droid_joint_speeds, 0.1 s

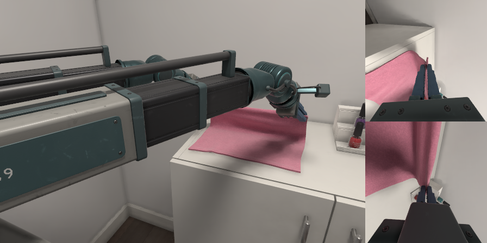R joints 28 92 92 4 -37 -111, 740 -527 898, 73 -34 -60, 63 0 77, 4. L joints -34 115 107 -11 -37 -60, 742 -258 899, 73 -34 -59, 63 0 78, 5. Torso joints 552. Camera 28 -496 1175, 82 39 -41, 42 -91 -3

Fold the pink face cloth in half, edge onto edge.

[0.05, -0.030, -0.030, 0.10, 0.03, -0.10, 1.00, -0.06, -0.026, -0.026, -0.14, 0.00, 0.10, 0.91, 0.000]
